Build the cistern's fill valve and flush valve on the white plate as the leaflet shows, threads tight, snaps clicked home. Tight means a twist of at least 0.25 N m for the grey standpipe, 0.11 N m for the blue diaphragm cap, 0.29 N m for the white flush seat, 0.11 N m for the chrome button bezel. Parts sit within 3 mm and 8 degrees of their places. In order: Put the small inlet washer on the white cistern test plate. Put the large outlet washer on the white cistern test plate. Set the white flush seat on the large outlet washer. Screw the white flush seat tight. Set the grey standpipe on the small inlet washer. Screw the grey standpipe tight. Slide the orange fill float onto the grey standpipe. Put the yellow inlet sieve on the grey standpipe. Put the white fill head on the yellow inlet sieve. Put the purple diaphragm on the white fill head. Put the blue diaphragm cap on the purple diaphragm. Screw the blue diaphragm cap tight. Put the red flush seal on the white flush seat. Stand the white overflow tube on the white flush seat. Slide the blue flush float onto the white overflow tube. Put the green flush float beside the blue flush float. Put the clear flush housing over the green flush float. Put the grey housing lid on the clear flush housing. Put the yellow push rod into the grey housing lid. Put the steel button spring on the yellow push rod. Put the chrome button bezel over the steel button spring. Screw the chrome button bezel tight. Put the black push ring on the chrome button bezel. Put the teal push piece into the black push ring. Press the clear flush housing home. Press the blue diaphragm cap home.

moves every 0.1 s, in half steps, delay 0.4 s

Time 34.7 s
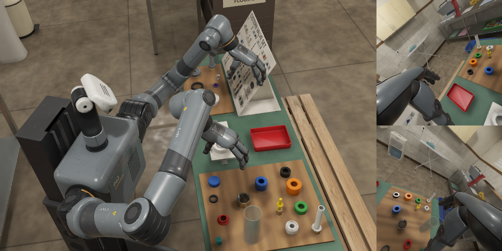C545 R511745461499600499596501472096t517487622i529606624m506607625r482607621e461711384 L536752559499600500405499531096t517513622i529394623m506393625r482393621e463775585

hold
R500496500 L500496500
R500488500e500488500 L500488500e500488500
R500478500e500476500 L499478498e500478500
R500468500e500466500 L499466498e500468500
R497458500e500462500 L498458501e500458500
R497448500e498456501 L500448500e503450500
R500450500e498456501 L500450500e503452500
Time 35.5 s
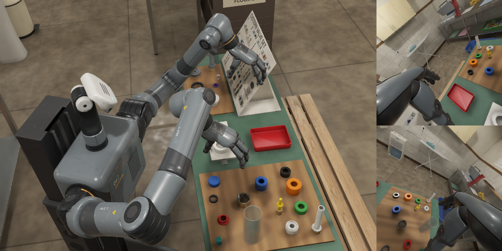C545 R511742461499600499596501472096t517487622i529606624m506607625r482607621e461709384 L537749559499600500405499531096t517513622i529394623m506393625r482393621e463772585

R500456500e500458500 L500456500e502458499
R500458500e500458500 L500460500e500460500
R500458500e500458500 L500458500e500458500
R500458500e500458500 L499456498e500458500
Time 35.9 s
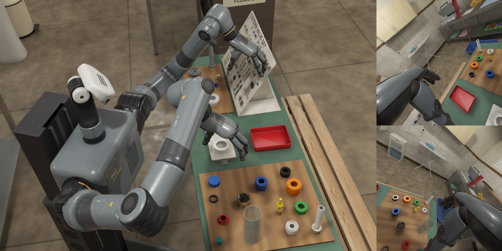C545 R511733461499600499596501472096t517487622i529606624m506607625r482607621e461702384 L537740559499600500405499531096t517513622i529394623m506393625r482393621e463765585

R499460498e500458500 L499460498e498460501
R499460498e500460500 L500460500e498460501
R500460500e500460500 L500460500e500462500
R500460500e500460500 L500460500e500460500
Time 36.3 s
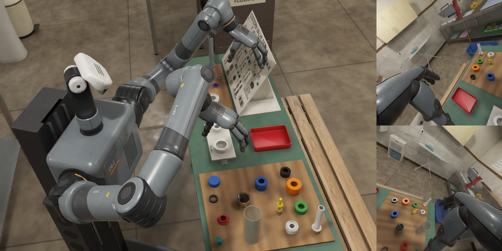C545 R511724461499600499596501472096t517487622i529606624m506607625r482607621e461693384 L537731559499600500405499531096t517513622i529394623m506393625r482393621e463756585

R500462500e500460500 L500462500e499462498
R500458500e500460500 L498458501e500460500
R500458500e500460500 L499458498e500460500
R500460500e500460500 L499460498e500460500
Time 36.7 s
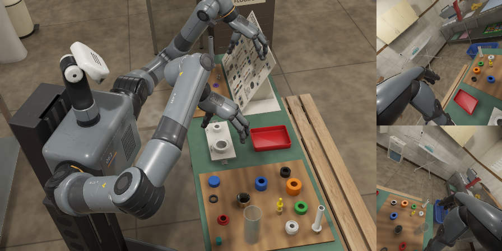C545 R511714461499600499596501472096t517487622i529606624m506607625r482607621e461682384 L537721559499600500405499531096t517513622i529394623m506393625r482393621e463745585

R499464498e500460500 L500462500e499462498
R499460498e500460500 L500460500e500460500
R500460500e500460500 L500460500e500460500
R498464501e502462499 L500464500e497464500
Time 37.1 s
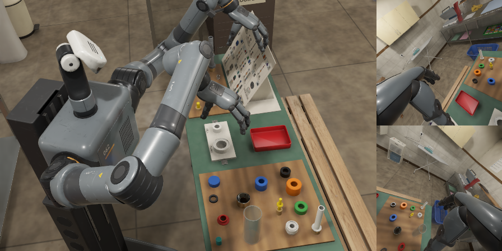C545 R511706461499600499596501472096t517487622i529606624m506607625r482607621e461673384 L536713559499600500405499531096t517513622i529394623m506393625r482393621e463736585

R498472501e503464498 L500474500e494470499
R500484500e502478499 L500484500
hold
hold
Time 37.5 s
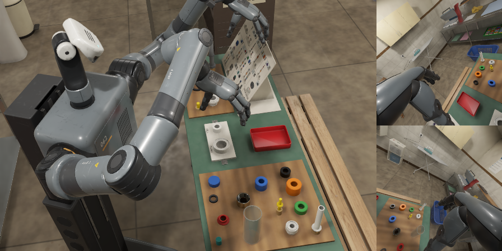C545 R511697461499600499596501472096t517487622i529606624m506607625r482607621e461664384 L537704559499600500405499531096t517513622i529394623m506393625r482393621e463728585

hold
hold
L497498500
B500500499
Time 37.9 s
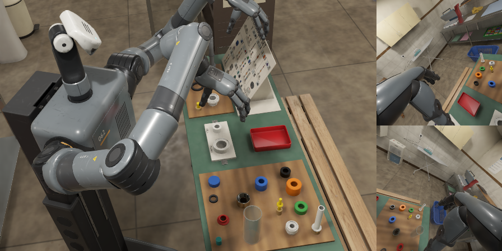C545 R511696461499600499596501472096t517487622i529606624m506607625r482607621e461662384 L537703559499600500405499531096t517513622i529394623m506393625r482393621e463726585

B500500493
B500500484
B500500473
R499500496 L501500494 B500500464
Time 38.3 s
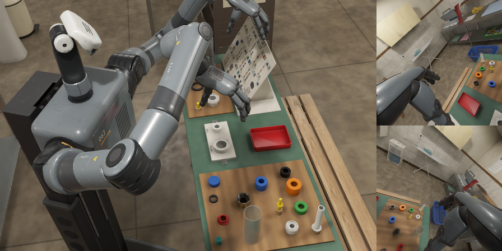C545 R511696461499600499596501472096t517487622i529606624m506607625r482607621e461662384 L536702559499600500405499531096t517513622i529394623m506393625r482393621e463726585

B500500456
L501498494 B500500448
B500500442
R499498498 B500500435
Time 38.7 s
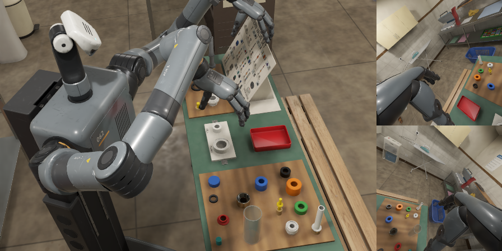C545 R510696455499600499594501467096t517487622i529606623m506607625r482607621e458662382 L541702552499600500407499536096t517513622i529394623m506393625r482393621e467726583

B500500430
R498500497 B500500425
R498500497 B500500421
L498498497 B500500418
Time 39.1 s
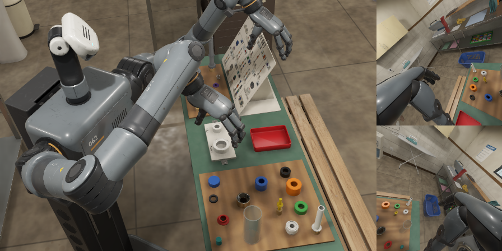C545 R506696438499600499588501453096t517487622i529606624m506607625r482607621e443662374 L552702528499600500414499550096t517513622i529394623m506393625r482393621e483725572

B500500417
B500500417
B500500418
B500500419
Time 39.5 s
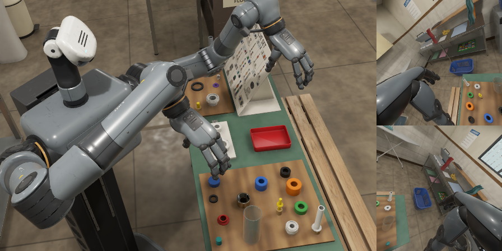C545 R494696412499600500573501432096t517487622i529606623m506607625r482607621e414662366 L561702488499600500429499571096t517513622i529394623m506393625r482393621e507725545

B500500423
B500500427
B500500432
B500500438
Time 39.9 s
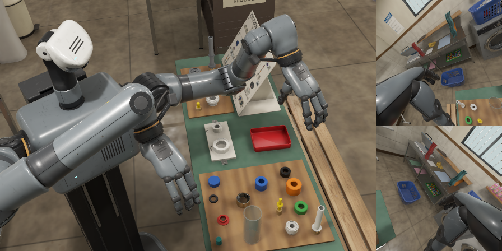C545 R478696394499600500557501418096t517487622i529606624m506607625r482607621e394662366 L560702454499600500446499584096t517513622i529394623m506393625r482393621e519725525

B500500445
R501500502 L502500503 B500500453
B500500461
B500500470
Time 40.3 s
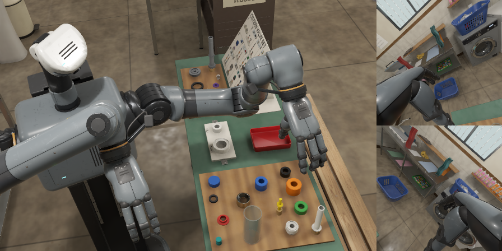C545 R460696380499600500538501408096t517487622i529606623m506607625r482607621e371662370 L552702420499600501465499594096t517513622i529394623m506393625r482393621e527725498

B500500479
L501500504 B500500489
R504498502 B497500497
B488500501
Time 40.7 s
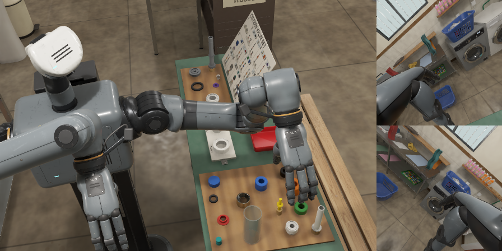C545 R447696373499600500525501403096t517487622i529606624m506607625r482607621e356662376 L544702401499600501478499598096t517513622i529394623m506393625r482393621e529725479

B475500501
B462500500
B451500500
B443500500
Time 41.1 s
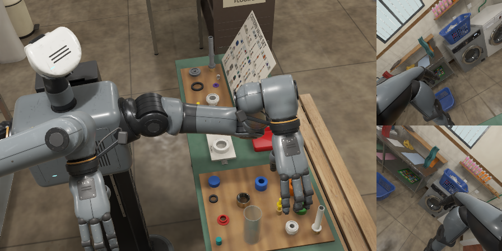C545 R444696372499600501522501403096t517487622i529606623m506607625r482607621e352662380 L542703398499600501481499598096t517513622i529394623m506393625r482393621e529725476

B438500500
R500500503 B438500499
B441500499
B448500499
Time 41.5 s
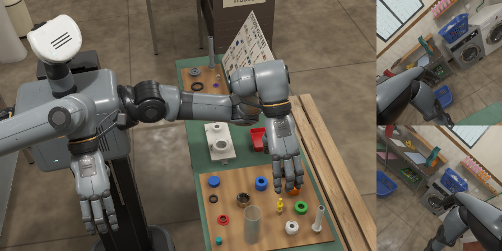C545 R441696389498600501522501403096t517487622i529606623m506607625r482607621e350662393 L538703415499600501481499598096t517513622i529394623m506393625r482393621e526725489

B457500500
B469500500
L501502492 B483500500
B495500501
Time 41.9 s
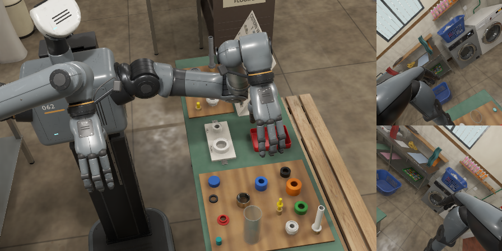C545 R435695416499600500522500403096t517487622i529606623m506607625r482607621e344662419 L533702441499600501481499598096t517513622i529394623m506393625r482393621e521726515

B501500506
B501500514
B500500522
B500500530
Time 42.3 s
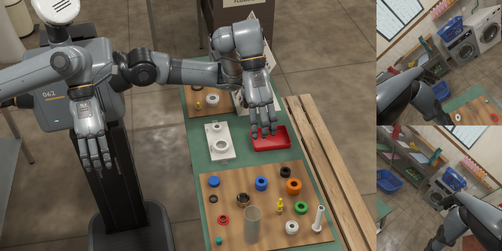C545 R433695428499600500522500403096t517487622i529606623m506607625r482607621e342662433 L531702453499600500481500598096t517513622i529394623m506393625r482393621e519726529

B500500536
L502500506 B500500542
B500500547
R502502496 B500500553
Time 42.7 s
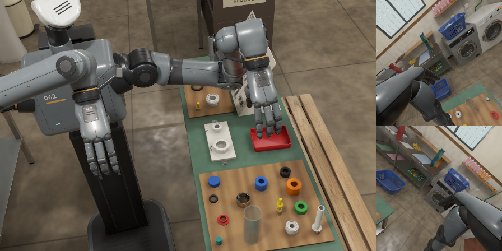C545 R439696428499600501528501404096t517487622i529606623m506607625r482607621e347662430 L535702459499600501476499597096t517513622i529394623m506393625r482393621e518725536

B500500559
B500500564
L499498506 B500500569
B500500572
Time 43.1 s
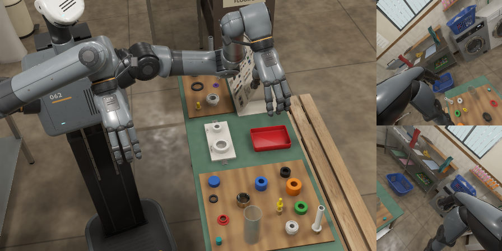C545 R452696436499600500541501409096t517487622i529606623m506607625r482607621e361662425 L543703480499600501462499593096t517513622i529394623m506393625r482393621e516726553

R500500500 B500500576
L500500500 B500500579
B500500583
B500500585
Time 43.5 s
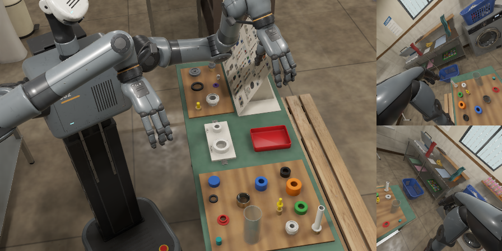C545 R469696451499600500558501419096t517487622i529606623m506607625r482607621e383662421 L550702512499600500445499583096t517513622i529394623m506393625r482393621e508726578

B500500586
B500500586
B500500586
B500500586
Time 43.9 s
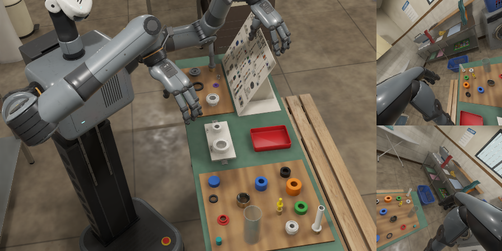C545 R484696468499600500574501433096t517487622i529606623m506607625r482607621e402662421 L550702545499600500428499570096t517513622i529394623m506393625r482393621e497726598

L497498500 B500500585
B500500583
B500500580
B500500577
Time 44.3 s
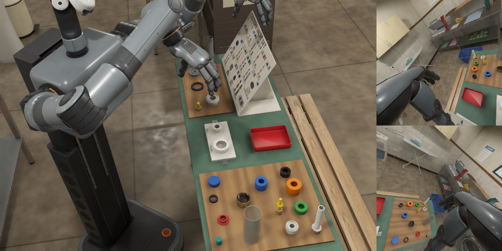C545 R497696497499600499590501456096t517487622i529606623m506607625r482607621e435662430 L538703590499600500412499547096t517513622i529394623m506393625r482393621e470726628

B500500574
B500500570
L500500497 B500500565
B500500560
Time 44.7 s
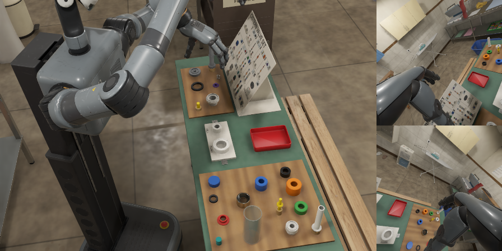C545 R501696520499600499597501476096t517487622i529606623m506607625r482607621e452662439 L522702620499600500404499527096t517513622i529394623m506393625r482393621e450726640

B500500554
L500498497 B500500548
B500500542
B500500536
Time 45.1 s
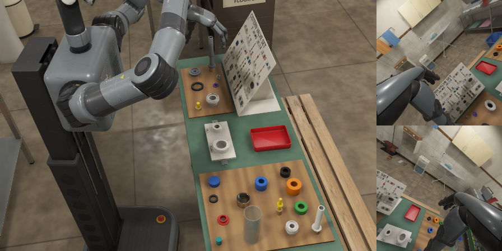C545 R500696545499600499600501499096t517487622i529606623m506607625r482607621e472662458 L498703647499600499400499504096t517513622i529394623m506393625r482393621e420726652

R500500497 B500500529
B500500522
L502500499 B500500515
R502500496 L503500498 B500500508
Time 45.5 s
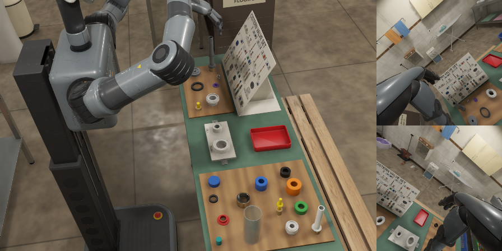C545 R497696558499600499599501511096t517487622i529606623m506607625r482607621e479662467 L483702658499600499400499493096t517513622i529394623m506393625r482393621e407726654

hold
hold
hold
hold
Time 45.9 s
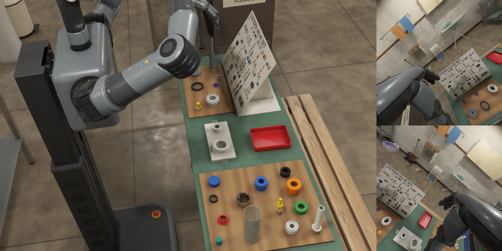C545 R495696564500600499599501517096t517487622i529606623m506607625r482607621e483662473 L475702664499600499401499487096t517513622i529394623m506393625r482393621e398726655

hold
hold
R498502501501500502500
R492506506506498505500
R483512514512498514500
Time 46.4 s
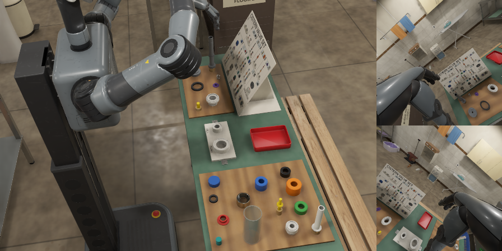C545 R495696564500600499599501517096t517487622i529606623m506607625r482607621e483662473 L475702663499600499401499486096t517513622i529394623m506393625r482393621e397726655

R474518523518498522500
R463522531522498528500e514528495
R452520536530498535500e516534491
R443514540537500545500e519544489
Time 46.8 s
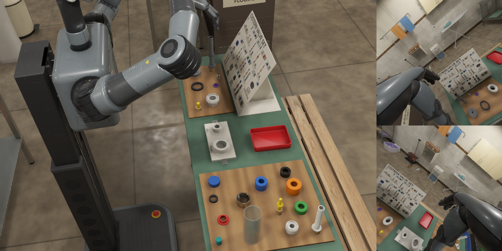C545 R494697565497600502598503518096t517487622i529606623m506607625r482607621e484664473 L475702663499600499401499486096t517513622i529394623m506393625r482393621e397726655

R434506542541502555500e520552486
R429492542545504564500e520562486 L499500498
R428472541548508576500e520574483
R433450537549514588500e517582483
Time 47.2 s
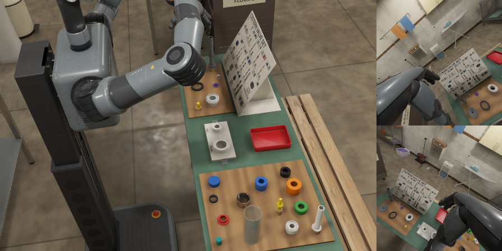C545 R486700572478596517596518521096t517487622i529606623m506607625r482607621e487668472 L475702663499600499401499486096t517513622i529394623m506393625r482393621e397726655

R445428529549518598500e514590478
R467406516547522606500e509596474
R497386500546526617500e502600474
R535378483542526627500e494606470
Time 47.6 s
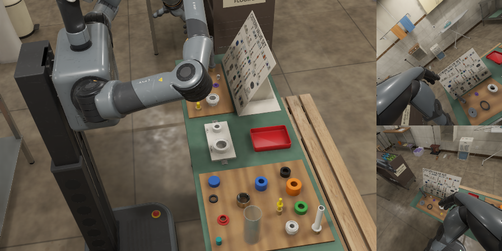C545 R467696584436559549576557531096t517487622i529606623m506607625r482607621e492685468 L475702663499600499401499486096t517513622i529394623m506393625r482393621e397726655

R570378461541526635500e484608467
R594392436537520643500e475606457 L502500499
R609414419535514647500e466598451
R622450409530510647500e457590449
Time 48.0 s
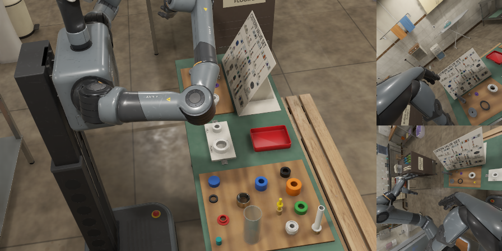C545 R461676588427491568532584544096t517487622i529606623m506607625r482607621e493700465 L475702663499600499401499486096t517513622i529394623m506393625r482393621e397726655

R633490407523506648500e451586451
R644534409522506646500e445584453
R654570409522514639500e441578458
R654606409516522628500e437572466
